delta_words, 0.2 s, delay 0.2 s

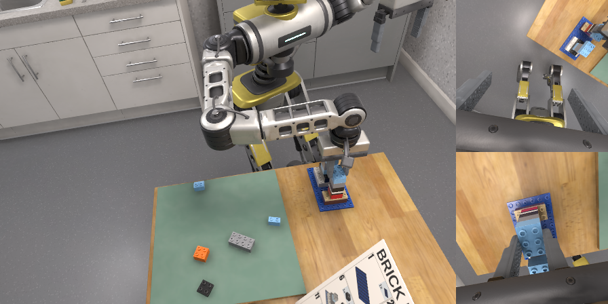R 205 700 561, 0 100 0, -100 0 -7, 30. L 354 438 744, 0 100 0, -92 0 -40, 110. Base. Camera 823, -9 72 69, 99 13 0

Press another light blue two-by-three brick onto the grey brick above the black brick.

R up 2 tipaway 0 close 10 L right 0 B500500500
